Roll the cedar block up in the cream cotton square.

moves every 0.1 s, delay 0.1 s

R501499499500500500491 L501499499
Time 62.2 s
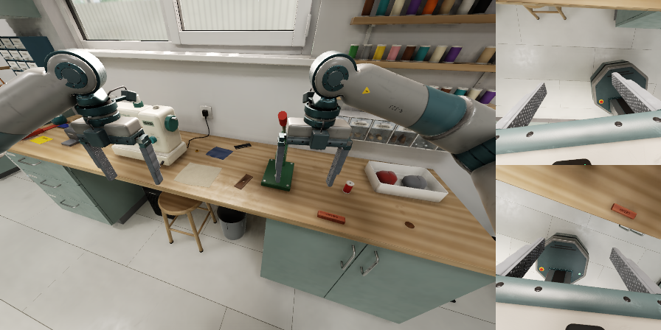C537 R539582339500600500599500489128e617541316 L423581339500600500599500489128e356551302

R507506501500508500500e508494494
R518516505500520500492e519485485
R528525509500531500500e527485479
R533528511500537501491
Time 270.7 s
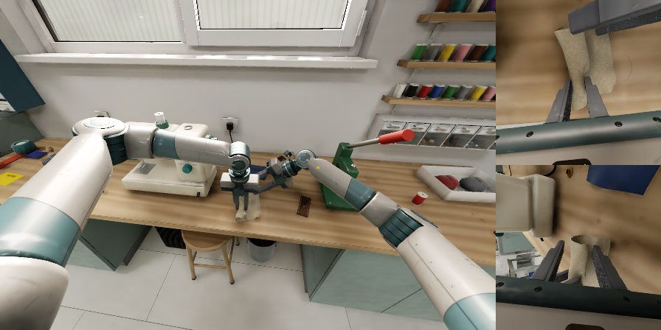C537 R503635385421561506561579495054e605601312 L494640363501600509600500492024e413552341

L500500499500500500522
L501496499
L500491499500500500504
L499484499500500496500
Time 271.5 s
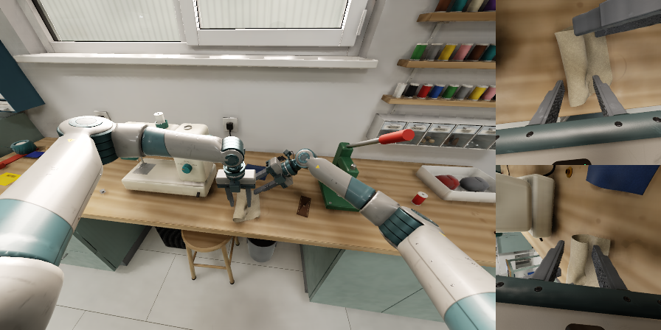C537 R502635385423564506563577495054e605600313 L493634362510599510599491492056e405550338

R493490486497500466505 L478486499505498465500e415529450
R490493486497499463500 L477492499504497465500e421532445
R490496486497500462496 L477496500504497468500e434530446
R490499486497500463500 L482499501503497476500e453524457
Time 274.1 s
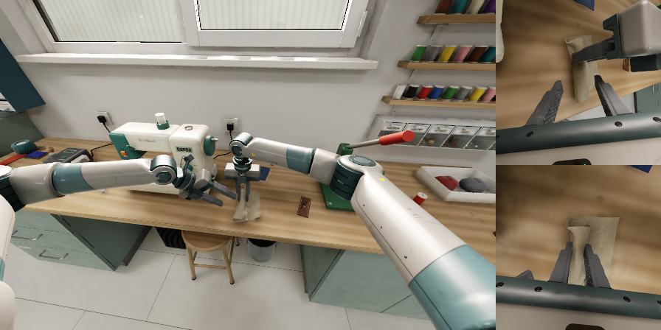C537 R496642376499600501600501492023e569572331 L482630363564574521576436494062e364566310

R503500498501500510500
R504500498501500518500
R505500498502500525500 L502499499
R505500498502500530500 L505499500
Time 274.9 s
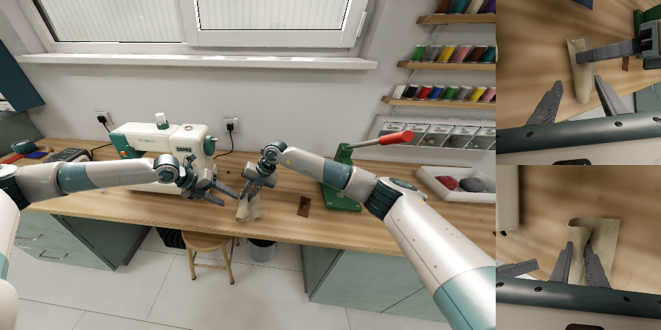C537 R497641376455589504589545493023e596586322 L484630364564574519576436494062e366566312

R505500499503500528500 L516501506497503500500
R504499499502500521500 L514500505
R503499499501500514500 L510499504498502501500
L506499502
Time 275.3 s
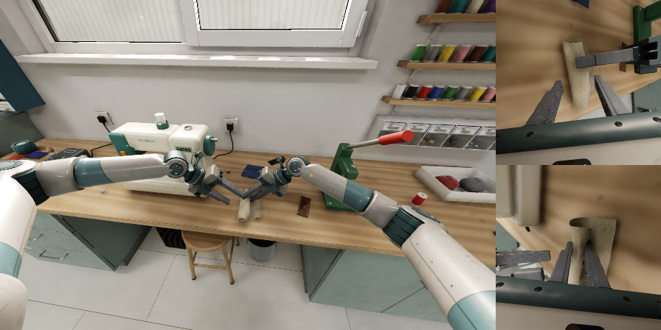C537 R499641375428569506569572495023e607601311 L489631367565575514576435494062e371567317

R501499499500501503500 L503499500
L501499499500500500500
hold
hold
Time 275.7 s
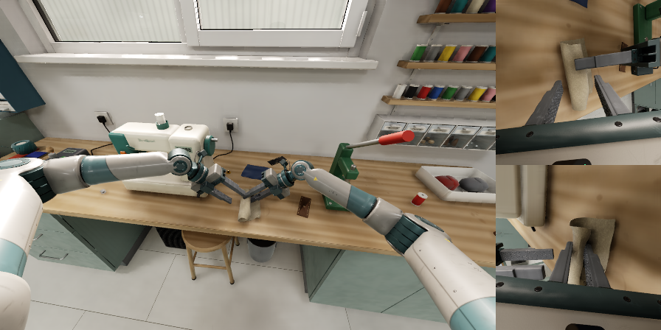C537 R499641375424564506564577495023e609603309 L490631367564575512576436494062e373567319

hold
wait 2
L506506499
L511513500
L515519500
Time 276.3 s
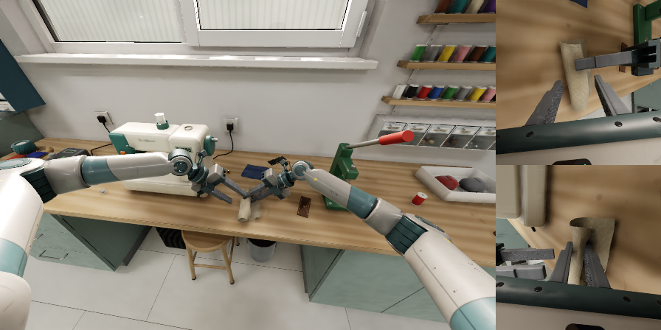C537 R499641376424564506564577494023e609604309 L491632367565575512576436494062e373567319

L514518500
L512515499
R500499499 L509511498500500500494
L507508498e507502505
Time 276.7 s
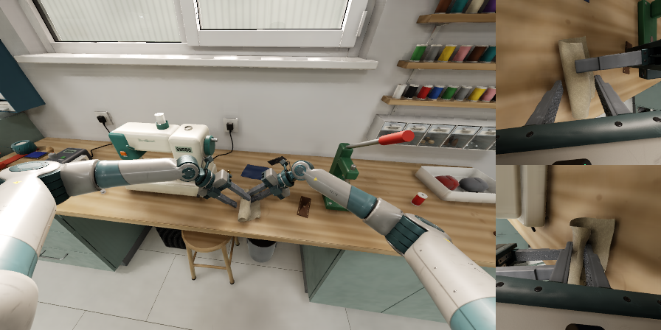C537 R499641375424564506564577494023e609604309 L496638368565575512576436494062e377570322

L505506499500500500488
L505505499
L504504499501500500490
L503502499
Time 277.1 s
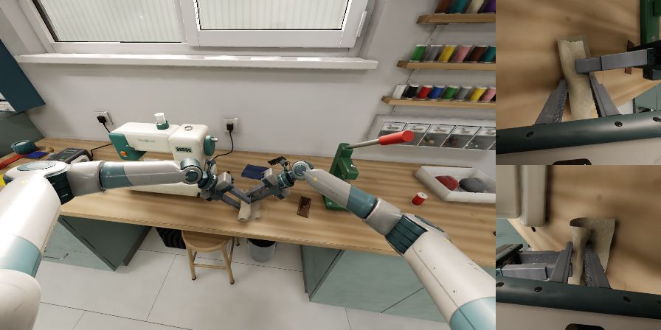C537 R499642376424564506564577494023e608604309 L497641367565575512576436494034e379571323

L503500499
L503499499500500500500
hold
hold
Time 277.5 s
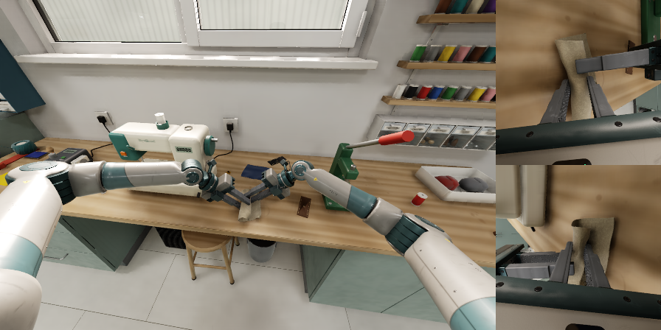C537 R499642376424565506564576495023e609603309 L498641368564575513576436494034e379572323

L501499499500500500490
hold
hold
hold
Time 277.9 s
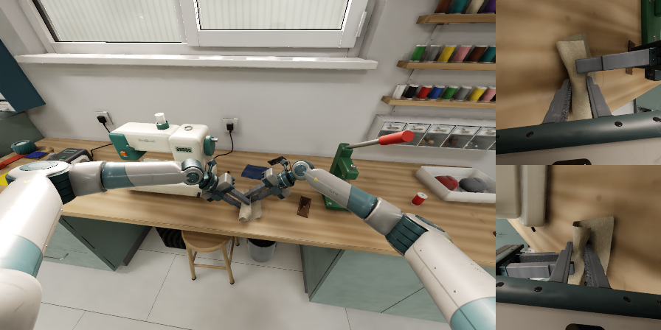C537 R499641376424565506564576495023e609603309 L498641368564576513577436494029e380571323

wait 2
R499500499500500501514
R499500499500500501503
R499498499500500501516 L501499499
R499496499
R500492499500500500522
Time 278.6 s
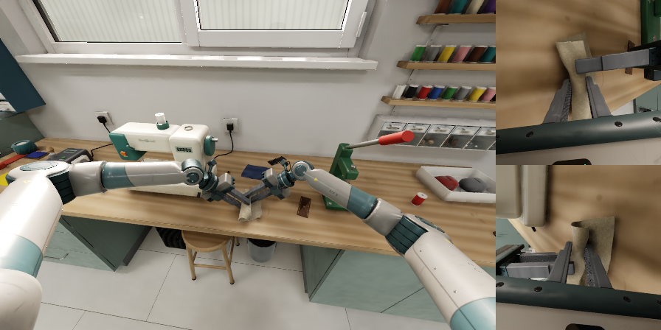C537 R499640376423563507563577495039e609603309 L498641368565575513576436494028e380572323

R503495499 L500500499500500500500
R508497499500500499505
R512496498
R518496498500500499503 L502500499500500506500
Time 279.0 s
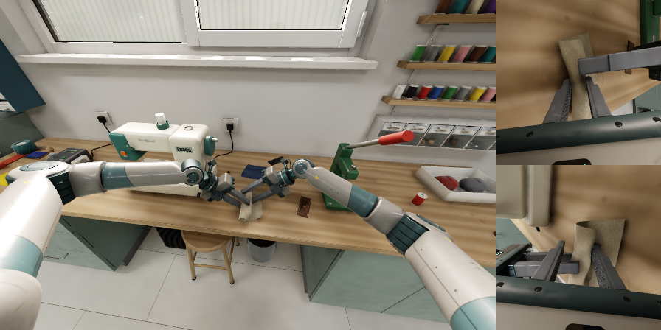C537 R499639376423564506563577495053e609603309 L498641368565575512576435494029e379572323

R522495499 L504500498501500516500
R526493500 L506500498502500527500
R529491501 L507501498503500536500
R528489501e510496496 L506502499504500539500e578460541
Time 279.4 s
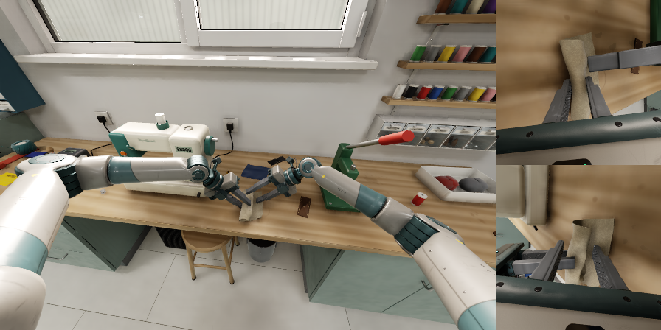C537 R506638376424564507564577495056e614602307 L499641367554583513584447493029e386567328

R524488501 L506502499504499539500e585463537
R516489500 L504502500503499533500e577470527
L502500500502499523500
L500500500502500513500
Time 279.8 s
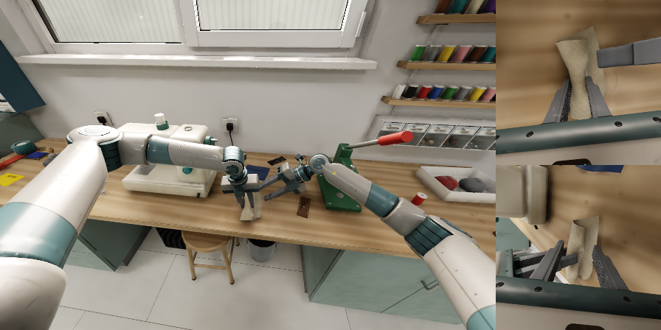C537 R514634376424564506564577495056e617600305 L501642367513598516599488492028e411555341

L499499499501500506500
hold
hold
hold
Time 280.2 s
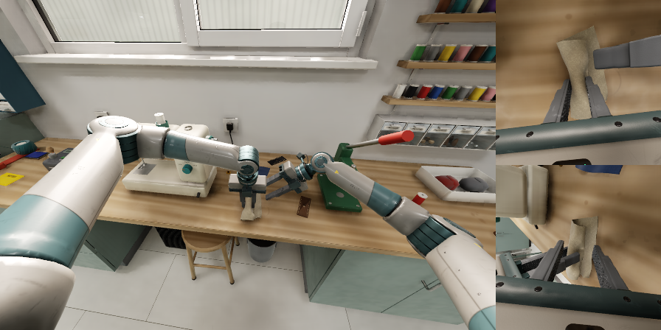C537 R515633376424564506564577495056e618600305 L501642367501598518600500492028e420552343

hold
hold
L500499499500500500514
hold
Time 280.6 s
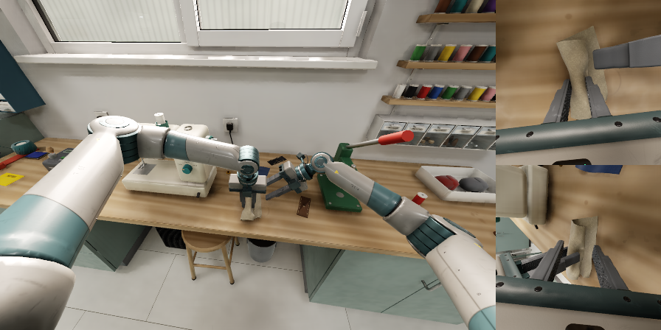C537 R515633376424564506564577495056e618600305 L501642367501598517600500492029e420552343

L500499499500500500488
hold
L500499499
hold
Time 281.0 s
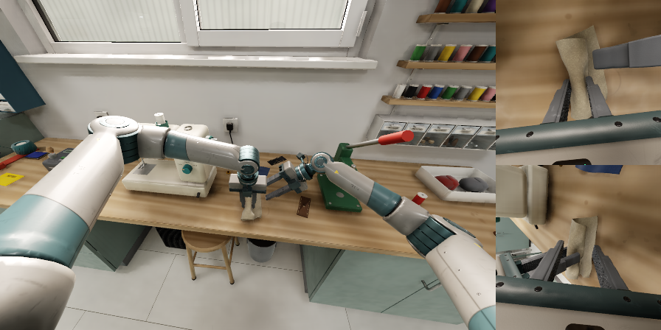C537 R515633376424564506564577495056e618600305 L501642367501598517600500492030e420552343

L500499499500500500520
L500497499
L499494498500500499505
R499499499500500498500 L498487497500500497500
